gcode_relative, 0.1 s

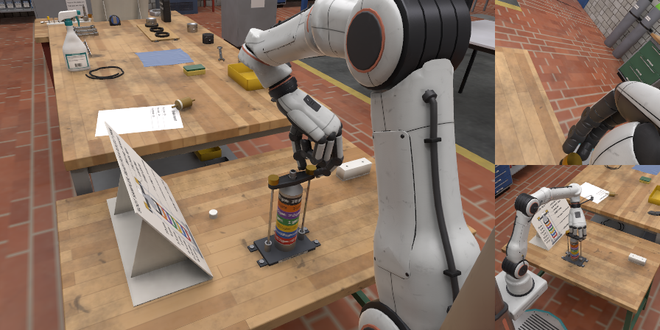R 531 -114 250, 0 0 -100, -71 -70 0, 19, tips 21 45 177, 34 84 178, 9 87 178, -14 57 94, -30 56 84. Base. Camera -100 295 725, 78 -30 -55, -34 -94 3

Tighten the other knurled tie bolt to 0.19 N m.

G91 G1 X-0.3 Y0.2 Z-0.3 A0.0 B0.0 C-1.7 S14.8
M100 (thumb) 0.5 6.2 -1.3
M100 (middle) -0.5 -3.7 -1.0
